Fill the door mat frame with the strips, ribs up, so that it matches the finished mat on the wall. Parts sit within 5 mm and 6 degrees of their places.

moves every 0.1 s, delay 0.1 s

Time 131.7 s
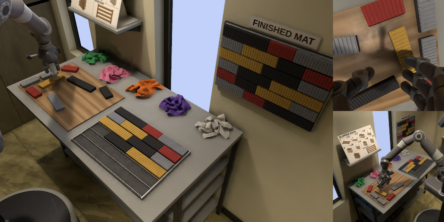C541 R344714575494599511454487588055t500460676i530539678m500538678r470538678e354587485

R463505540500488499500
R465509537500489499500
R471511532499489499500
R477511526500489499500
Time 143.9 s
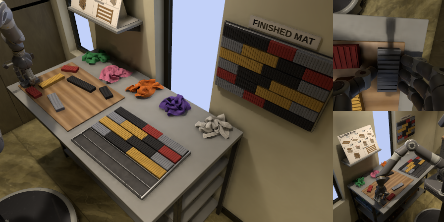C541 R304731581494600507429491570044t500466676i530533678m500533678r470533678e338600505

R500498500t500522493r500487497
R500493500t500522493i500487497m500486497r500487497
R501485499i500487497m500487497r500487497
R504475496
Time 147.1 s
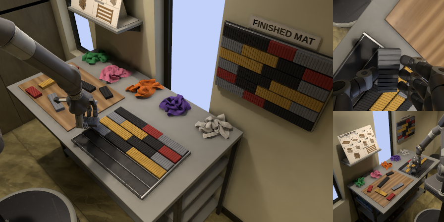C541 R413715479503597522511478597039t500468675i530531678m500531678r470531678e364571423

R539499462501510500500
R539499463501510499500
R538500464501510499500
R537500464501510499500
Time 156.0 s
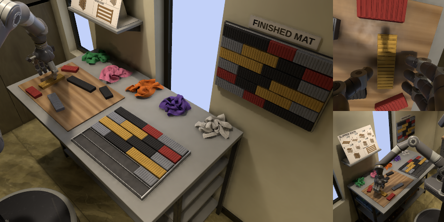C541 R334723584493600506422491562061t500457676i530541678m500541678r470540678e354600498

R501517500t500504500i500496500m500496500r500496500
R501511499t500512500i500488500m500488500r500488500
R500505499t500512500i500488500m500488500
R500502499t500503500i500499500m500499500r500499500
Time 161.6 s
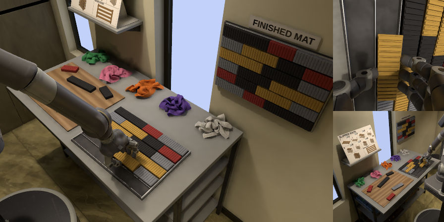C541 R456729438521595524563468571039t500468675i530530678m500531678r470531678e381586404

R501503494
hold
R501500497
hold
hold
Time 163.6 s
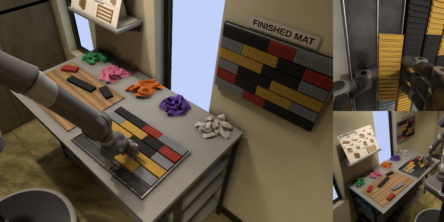C541 R456731437522595524563468571043t500468675i530534678m500534678r470534678e382588403

Rt500486501i500506500m500506500
Rt500485501r500504500
Rt500485501
Rt500485501
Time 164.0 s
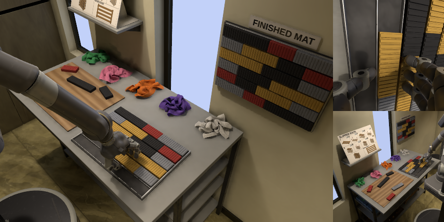C541 R457730437522595523562468571055t500462675i530540678m500540678r470541678e382588403

Rt500486501
Rt500486501
Rt500486502
hold
Rt500486502
hold
Rt500486502
hold
R498503498
R498498498t500486502
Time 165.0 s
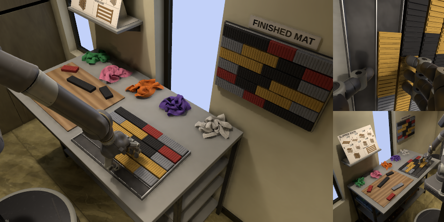C541 R457730437522595523562468571059t500458675i530541678m500541678r470541678e382588404

R498491500t500487502
R497479505500501500500
R495469513500502501500t500505500
R491470528499503501500t500511499
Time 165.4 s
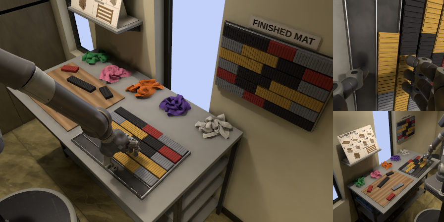C541 R456725437522595523563468571072t500445677i530541678m500541678r470541678e378584405

R488477540498503502500
R486489547498503502500t500507499
R485496549498503502500t500504499
R483499548498503502500
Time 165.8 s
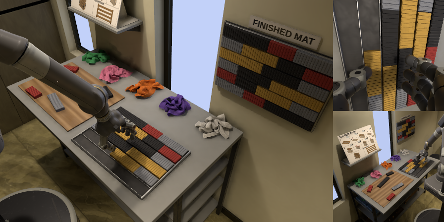C541 R451715453521596520567471568062t500455676i530541678m500541678r470541678e373577418

R482499549498503502500
R483500549498503502500
R485500549498503502500
R485499550498503502500
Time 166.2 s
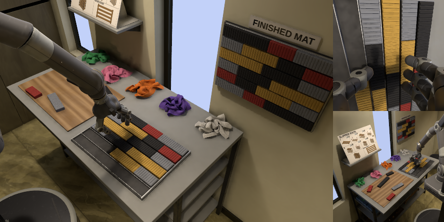C541 R444715475518597516571475566060t500457676i530541678m500541678r470541678e371575434

R484499550498503502500
R484499550499503502500
R484500549499503502500
R483500548498503501500
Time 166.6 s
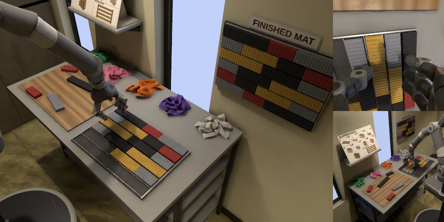C541 R437714497516598513575479563060t500457676i530541678m500541678r470541678e369576448

R483501550498503501500
R485500549499503502500
R486501548499503502500
R486501548499503502500
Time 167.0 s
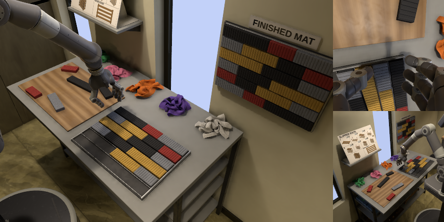C541 R430715519514599510579483559060t500457676i530541678m500541678r470541678e367580462

R484502550499503502500
R484504548499503502500
R484507546499503502500
R486510541499503501500
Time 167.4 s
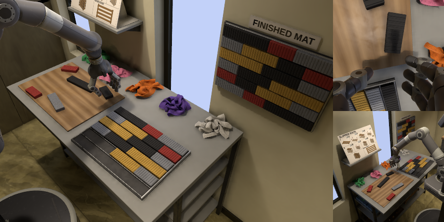C541 R423716541511599507582487555060t500457676i530541678m500541678r470541678e366587476

R489512534499503501500
R493510522500502501500
R496508512500501501500
R498504505
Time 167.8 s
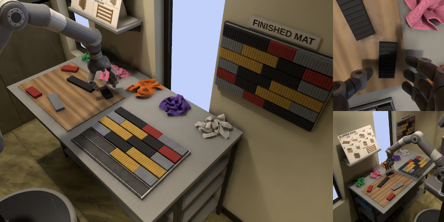C541 R418721556509600504585490552060t500457676i530541678m500541678r470541678e365595486

hold
hold
hold
hold
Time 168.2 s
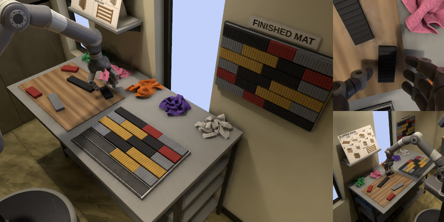C541 R418722557508600504585491552060t500457676i530541678m500541678r470541678e365597487

R501501500
R501508499
R501516498
R501518498
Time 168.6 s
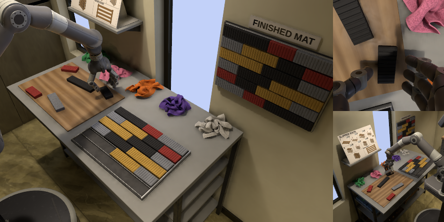C541 R418724557508600504585491552060t500457676i530541678m500541678r470541678e366597488

R501516499t500504500i500496500m500496500r500496500
R500510499t500512500i500488500m500488500r500488500
R500505499i500488500
R500502500t500502500i500499500m500499500r500499500
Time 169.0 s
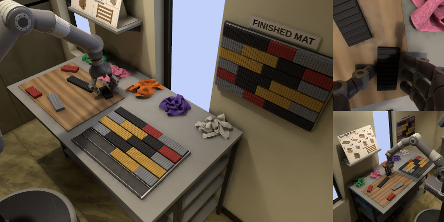C541 R418730557508600504585491552048t500463676i530534678m500534678r470534678e367600489

Rt500510498i500496499m500496499r500496499
Rt500518495i500491498m500492498r500492498
Rt500525492i500487497m500487497r500487497
R500499500t500522492i500487497
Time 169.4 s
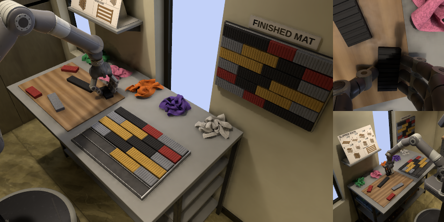C541 R418730557508600504585491552040t500468675i530531678m500531678r470531677e367601489

R500494499t500523492i500486496m500486497r500487497
R500487499
R501477497
R502470492
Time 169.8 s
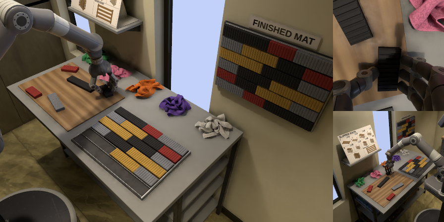C541 R418726556508600504585491552039t500469675i530531678m500531678r470531678e367599489

R505471477500499500500
R507477463501498499500
R507487455501497499500
R506495451501496498500
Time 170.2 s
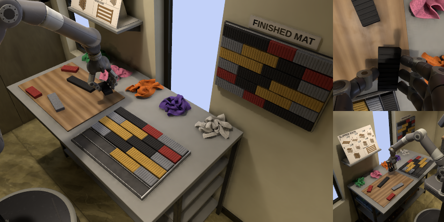C541 R421715544510599506584489553039t500469675i530531678m500531678r470531678e364589480

R506499450501496498500t500521493m500487497
R506499449501496498500
R507500449501496498500
R507500449502496498500
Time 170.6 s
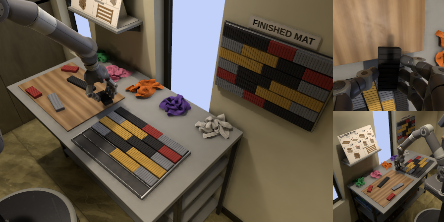C541 R423714522513599509580484558039t500469675i530531678m500531678r470531678e363580466

R506500449502496498500
R506499449501496498500
R506499450501496498500
R507500451501496498500
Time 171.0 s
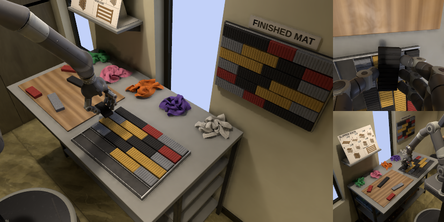C541 R426714499516598513575480563039t500469675i530531678m500531678r470531678e362574452

R507501451502496499500
R508502450502496499500
R508506450502496498500
R508509453502495498500
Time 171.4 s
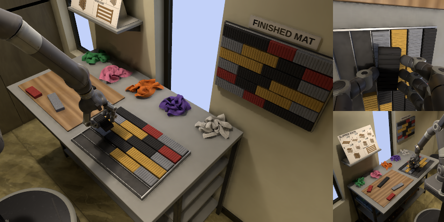C541 R429715477518597517570476567039t500469675i530531678m500531678r470531678e363571437

R506511460502496498500
R504513468502497498500
R503512479501497499500
R502509488501498499500
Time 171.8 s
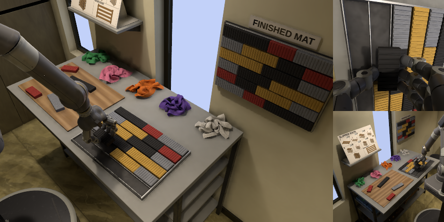C541 R431720461520596521565471570039t500469675i530531678m500531678r470531678e366572423

R501505495501499499500
hold
hold
hold
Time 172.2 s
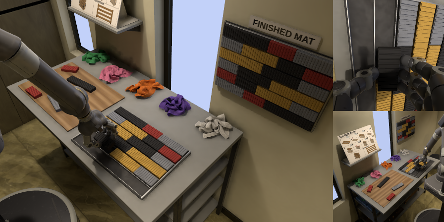C541 R432722459520595522564470571039t500469675i530531678m500531678r470531678e368574419

R501509499
R501518498
R501518498
R501512498
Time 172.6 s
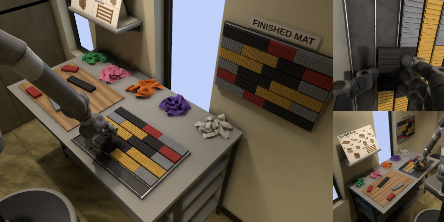C541 R432727459520595522564470571039t500469675i530531678m500531678r470531678e372576419

R501506497500499499500
R502502496
R501499496
hold
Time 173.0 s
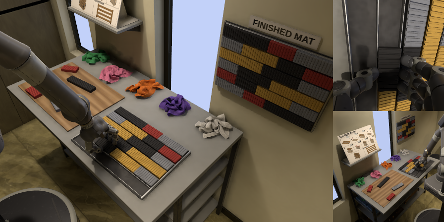C541 R433730458520595523563470572039t500469675i530531678m500531678r470531678e375578418

hold
R502501497t500515496i500490498m500490498r500491498
Rt500505498i500497499m500497499r500497499
Rt500499500i500501500m500501500r500501500
Rt500498500i500502500m500502500r500502500
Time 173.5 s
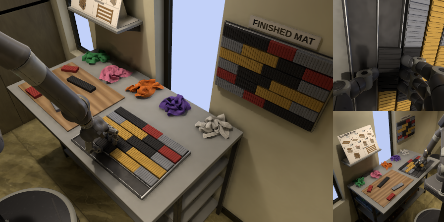C541 R433730458520595523563469572039t500469675i530531678m500531678r470531678e375579418

Rt500497500i500503500m500503500r500503500
Rt500496500i500504500m500504500r500504500
Rt500491500i500507500m500507500r500508500
hold
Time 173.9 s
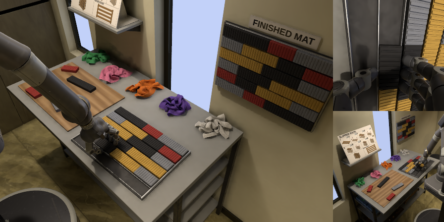C541 R433730457520595523563470572046t500466675i530535678m500535678r470535678e375579417

Rt500494501r500504500
R500498500
R499492500t500497501
R498483501
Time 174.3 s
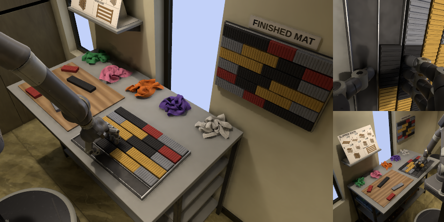C541 R433730457520595522563470572058t500459676i530540678m500540678r470540678e375578418

R496474505500499501500t500499500
R491470515499498501500
R484475529499497501500
R479484542499496501500
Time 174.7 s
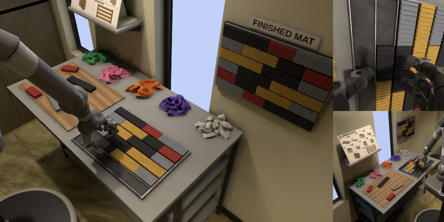C541 R431719460520596522562470573060t500457676i530540678m500540678r470540678e366572420

R478493547498496501500
R477499548498496502500
R476500547499495502500
R476499546499496501500
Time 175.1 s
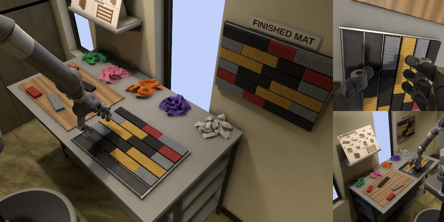C541 R421715480517596521558473577060t500457676i530540678m500540678r470540678e360569432

R476499547499496501500
R476500549499496501500
R477501548499496501500
R477500548499495501500e499505524
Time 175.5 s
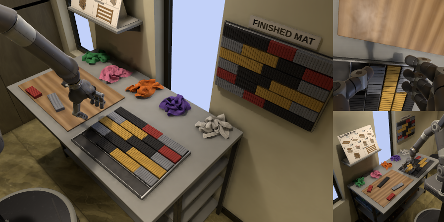C541 R411715501514597520553476581060t500457676i530540678m500540678r470540678e358570445

R478499548499495501500
R478499548499496501500
R477499547499496501500
R476499547499496501500
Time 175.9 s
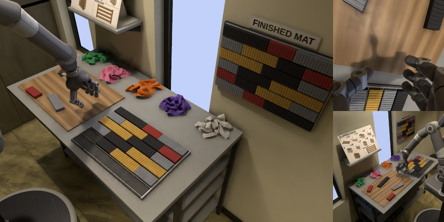C541 R401715523511598519548479585060t500457676i530540678m500540678r470540678e357572456

R477499546499496500500
R476500546499496500500
R474501546499496501500
R474500546499495501500
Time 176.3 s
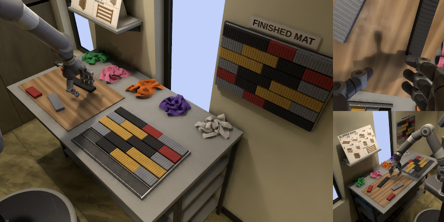C541 R390715544509598517543481588060t500457676i530540678m500540678r470540678e355576469

R475499547499495500500
R476499548499496500500
R477500548499496501500
R478501547499496501500
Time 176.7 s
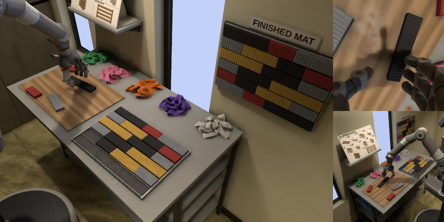C541 R379715565507599515537484591060t500457676i530540678m500540678r470540678e352583481

R477501547499496500500
R476500547499496500500
R476500548499496501500
R476501547499496501500
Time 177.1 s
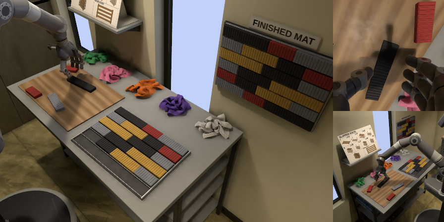C541 R368715586505599512532487594060t500457676i530540678m500540678r470540678e349594495

R476504546499496500500
R478507543500496500500
R481510538500496500500
R486511531500496500500
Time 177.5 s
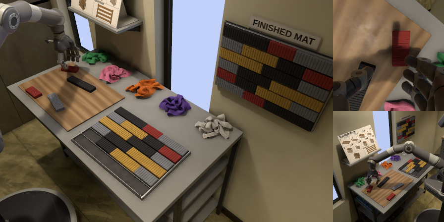C541 R358717607503599510526490596060t500457676i530540678m500540678r470540678e344610509

R491510520500497500500
R495507510500498500500
R498503504
hold
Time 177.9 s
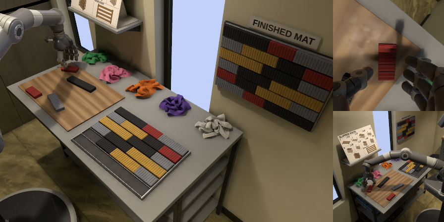C541 R353721616502600508521492597060t500457676i530540678m500540678r470540678e340623516

hold
hold
hold
R500508499
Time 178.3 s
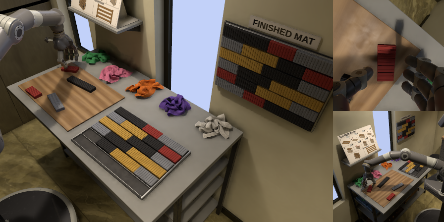C541 R353721616502600509521491597060t500457676i530540678m500540678r470540678e340624516

R500516499
R500520499
R501517499t500505500i500496500m500495500r500496500
R501511499t500512500i500488500m500488500r500488500
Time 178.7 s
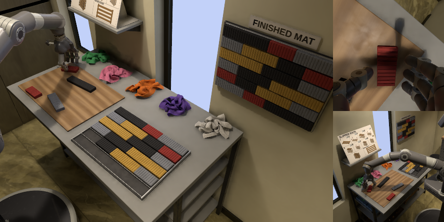C541 R353727616502600509521491597060t500457676i530540678m500540678r470540678e341626517

R501505500t500512500i500488500m500488500
R500502500t500503499i500498499m500498499r500499500
Rt500511497i500495499m500495499r500496499
Rt500519494i500491497m500490497r500491498
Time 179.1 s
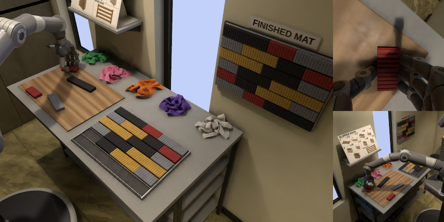C541 R353730616502600509521491597042t500465676i530531678m500531678r470531678e341628517

Rt500525492i500487497m500486497r500487497
R500499500
R500493499i500487497m500486496r500487497
R501486498
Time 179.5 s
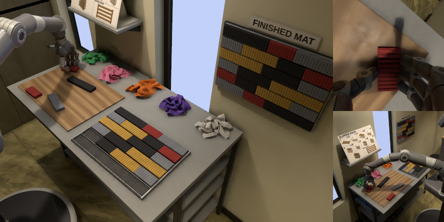C541 R353730616502600509521491597039t500468675i530530678m500531678r470531678e341628517

R502475495
R504468491
R509471477500501500500
R515480462500502500500
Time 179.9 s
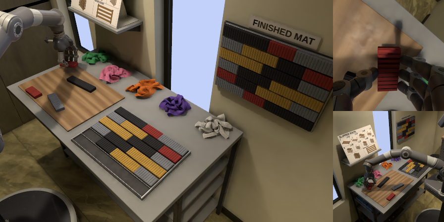C541 R355719613503600509521490597039t500468675i530530678m500530678r470531678e342620514

R520488454501503500500
R522495452502505500500e517460467
R521500451501505500500
R521501452501505500500
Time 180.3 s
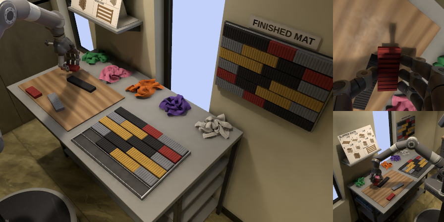C541 R364715592504599512527487595039t500468675i530530678m500530678r470531678e347599501

R520500452501505500500
R520498450501505500500
R521498450501505499500
R520500450501505499500
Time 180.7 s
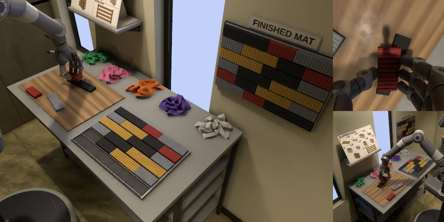C541 R372715571505599515534484593039t500468675i530530678m500530678r470531678e351586486

R520500451501505500500
R521500453501505500500
R521499453501505499500
R521499452501505499500
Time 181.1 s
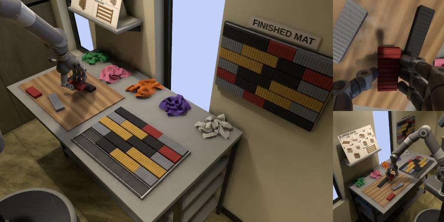C541 R382715549508598517541481589039t500468675i530530678m500530678r470531678e352577473

R522499451501505499500
R523500451501505499500
R521500452501505500500
R520499452501505500500
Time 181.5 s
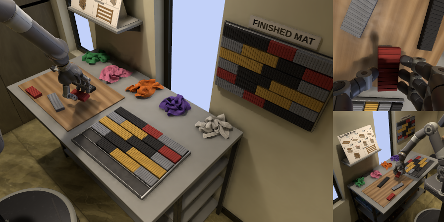C541 R391715527511598519547478585039t500468675i530530678m500530678r470531678e352571460

R521499451501506499500
R520500451501505499500t500521493r500488497
R520501451501505499500
R522502450501505499500
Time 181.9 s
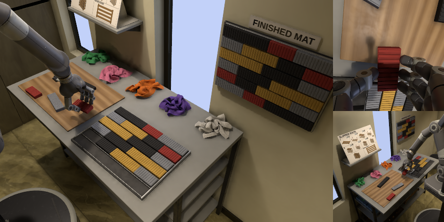C541 R400715505513597520554476581039t500468675i530530678m500530678r470531678e353568448

R521504450501505499500
R520507451501506499500
R518511459501505499500
R515514468501505499500
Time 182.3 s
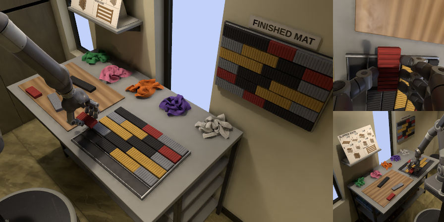C541 R409717484517596521560473575039t500468675i530530678m500530678r470531678e355567436

R511513479501504499500
R506509488500503499500
R502504494
hold
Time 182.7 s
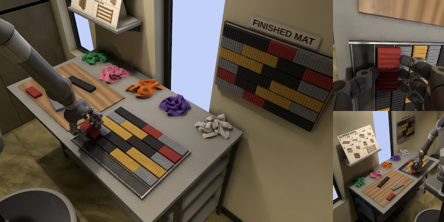C541 R414722475519596521563471572039t500468675i530530678m500530678r470531678e361569431

R500500500500500499500
R500500500
hold
R500500500
R500507499
